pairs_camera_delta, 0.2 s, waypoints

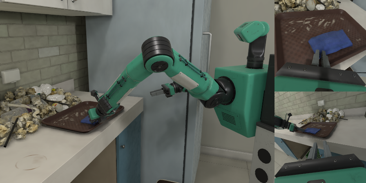R 92 13 1432, -96 26 -9, -16 -25 95, 20. L -223 148 1228, -45 46 76, 81 -16 57, 8. Camera 481, 0 -97 -25

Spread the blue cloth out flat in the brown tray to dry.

R: position x=+0 y=+0 z=+0 | L: position x=+0 y=+0 z=+1 rotation rx=+0.0 ry=+0.0 rz=-0.1 grip=+1
